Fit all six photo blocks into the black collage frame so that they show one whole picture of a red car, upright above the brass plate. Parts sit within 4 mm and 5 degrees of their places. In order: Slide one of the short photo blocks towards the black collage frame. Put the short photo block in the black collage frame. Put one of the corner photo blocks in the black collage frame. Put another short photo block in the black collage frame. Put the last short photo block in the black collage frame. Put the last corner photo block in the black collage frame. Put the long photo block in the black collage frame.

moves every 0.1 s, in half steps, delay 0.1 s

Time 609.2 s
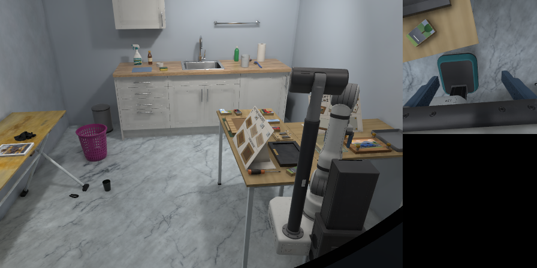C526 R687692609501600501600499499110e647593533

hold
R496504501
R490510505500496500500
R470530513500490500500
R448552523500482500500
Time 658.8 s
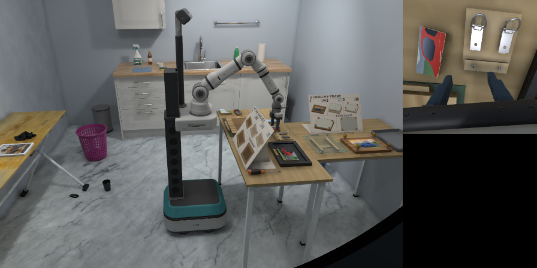C526 R640734762502600499528498404061e580602758

R498508596500546500500
R498516571500532500500
R498520537503518499500
R499518516
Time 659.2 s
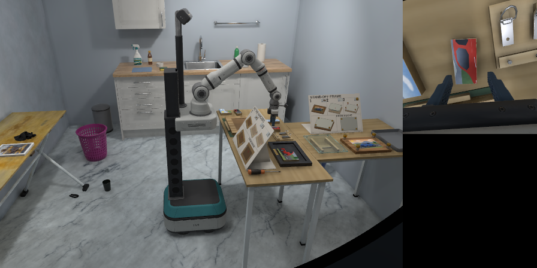C526 R639736780501600498500498400061e580604770

R499510504
R500502500500500500500
R500500500
hold
hold
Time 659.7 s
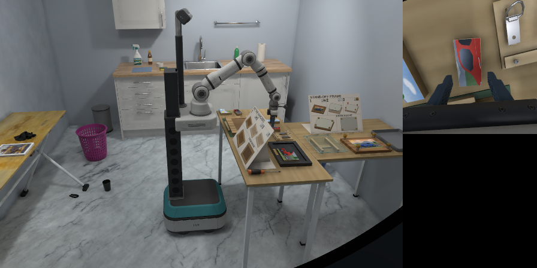C526 R639738780501600499498499400061e581605771

R500508500
R500518500
R500528500
R500530500500502500500
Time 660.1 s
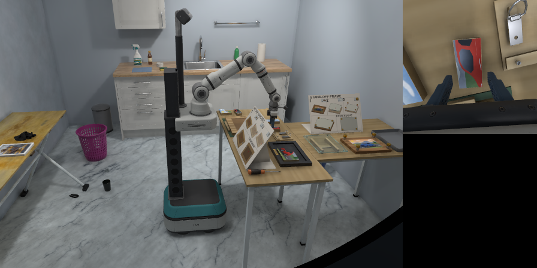C526 R639740781501600499498499400061e582607771

R499528502
R497522501
R497514501
hold
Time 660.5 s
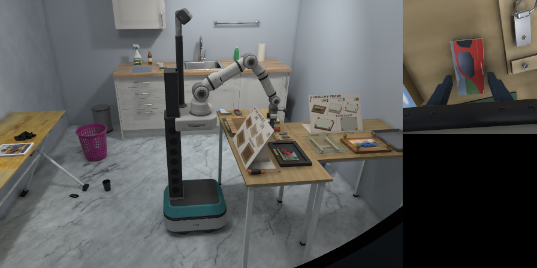C526 R639745781501600499497499400061e584610772

R502500501
R500500500500500500460
R500500500500500500460
R500502500500500500460
R500500500500500500460
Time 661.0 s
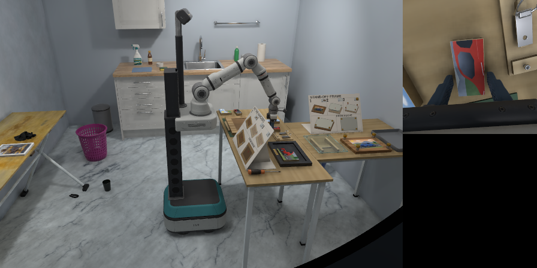C526 R639746781501600499497499400050e584611772

R500500500500500500460
R500500500500500500490
R500500500500500500490
R500500500500500500490
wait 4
R500490500
R500474500
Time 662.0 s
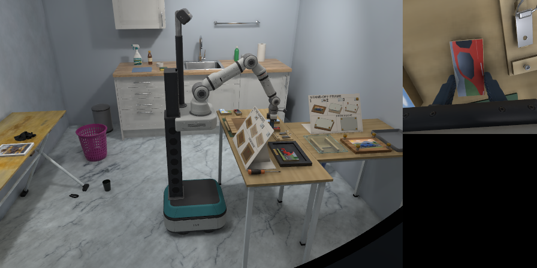C526 R639746781501600499497499400048e584611772

R498446499
R497424497
R501422485500506500500
R504438468500514500500
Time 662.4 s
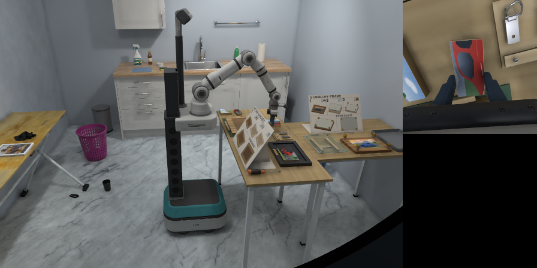C526 R639734780502600499497499400048e580605771

R511466434500530500500
R515488404500546500500
R514500382499556502500
R509502377499560502500
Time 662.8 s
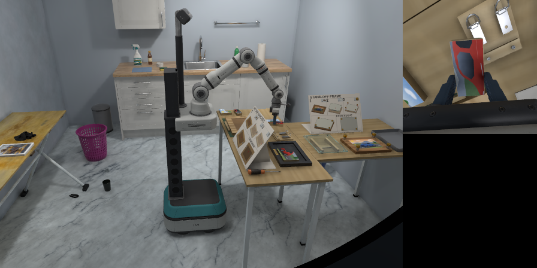C526 R642728765501600499473499404048e578600764

R511500373500562500500
R513498372499562497500
R514500370498560499500
R513504372500560500500
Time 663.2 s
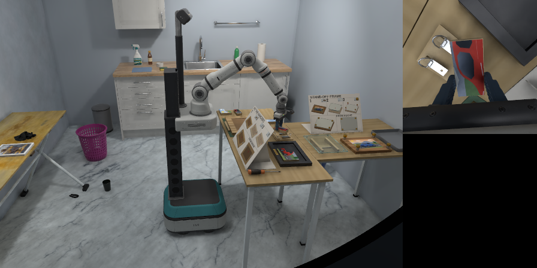C526 R644729736500600498431499427048e579602746

R513504372500562500500
R513502373500562500500
R514500376498560499500
R516502383498558499500
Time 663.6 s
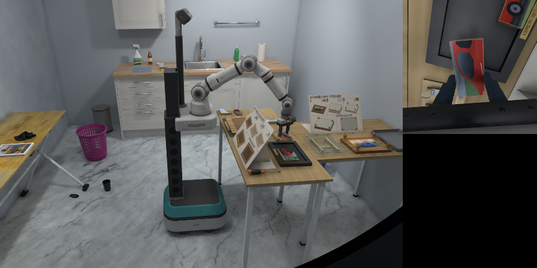C526 R646729710499600499407499463048e580608732

R514516406498548499500
R509528434500534500500
R503528465500518500500
R501520485
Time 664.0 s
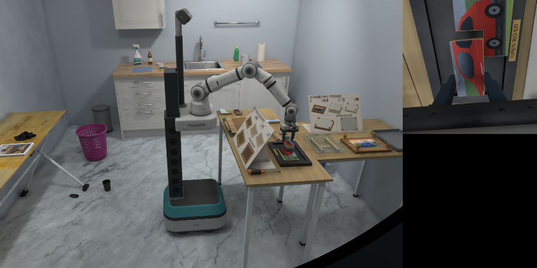C526 R648733695499600499401499487048e581614725

hold
R500502500498500499500
hold
hold
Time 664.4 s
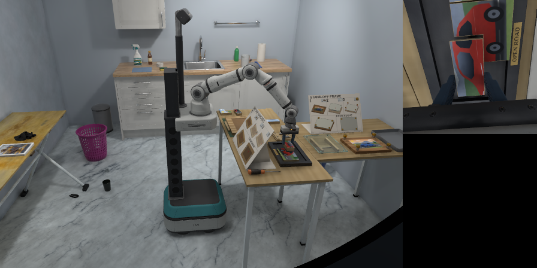C526 R648735694499600499401499489048e582616723

hold
R498500499
hold
R498504499
R500508500
R500512500
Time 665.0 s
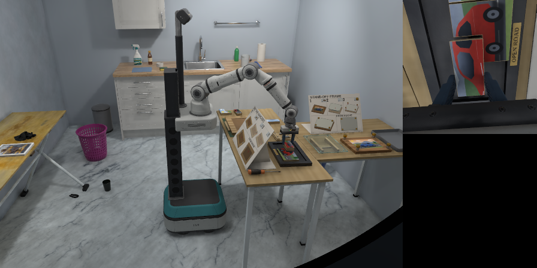C526 R648735694499600498401499489048e582616723

R499512497
R497512497
R495512496
R496512499
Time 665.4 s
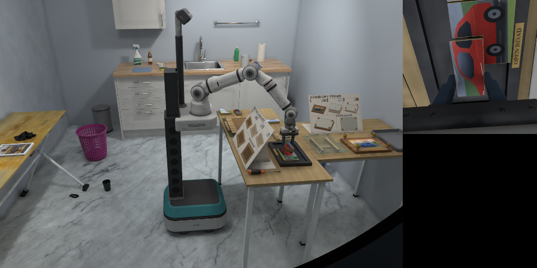C526 R647738694499600498401499489048e582618723

R498510499
R500510500
R500510500
R500512500
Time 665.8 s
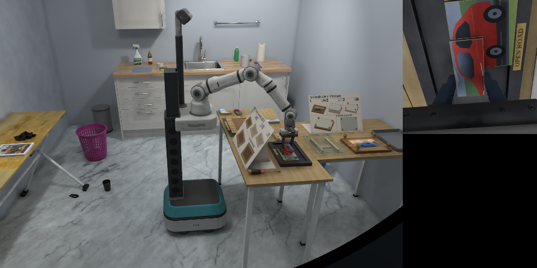C526 R647740694499600498401499489048e583619722

R500512500
hold
hold
hold
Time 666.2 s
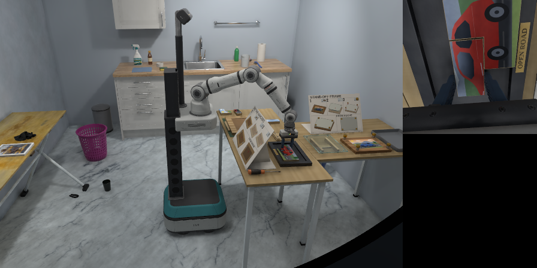C526 R647742694499600498401499489048e583621722

R498500499500500500514
R498500499500500500509
hold
R500500500
hold
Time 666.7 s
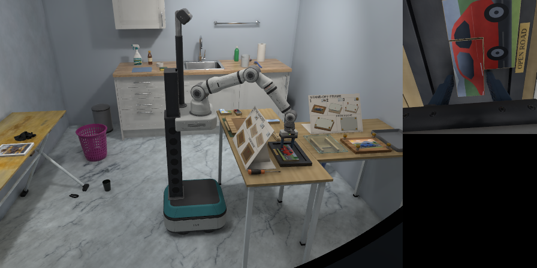C526 R647743694499600499401499489057e583621722

hold
R500500500
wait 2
R500488500
R500474500500500500504
R499454504
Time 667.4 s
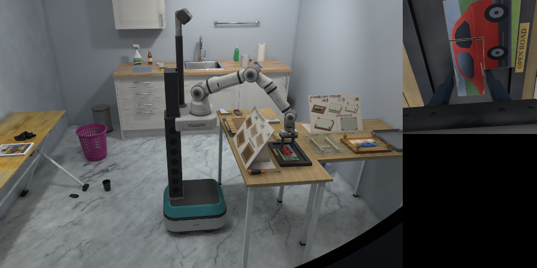C526 R647741694499600498401499489057e583621722

R495446515
R489460547500498500500
R481484582
R474498611500496500500
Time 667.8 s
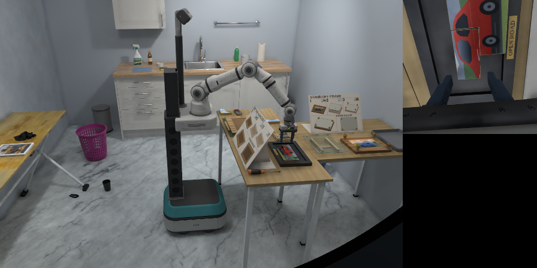C526 R645733702499600498401499488061e580611728

R469496625
R462496628502496501500
R457500629
R458502627500498500500
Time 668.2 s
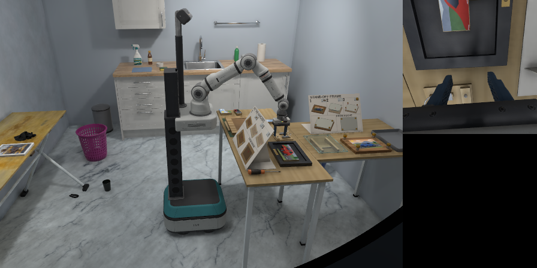C526 R638733728499600499401499485061e578603741

R458502627500498500500
R458500627502496501500
R456498625502496501500
R455498624
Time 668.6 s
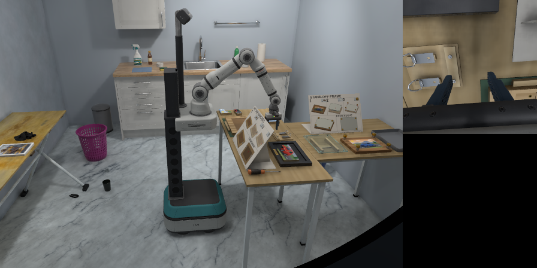C526 R630733750499600498401499484061e577598752

R452496625500496500500
R450498625
R453498623502496501500
R455502624502496501500
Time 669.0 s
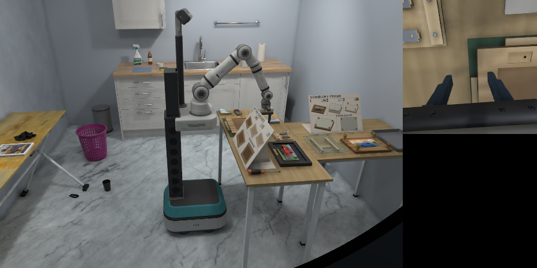C526 R620733775500600498402499481061e573594768

R454502626
R453502628
R451500627502496501500
R451500623
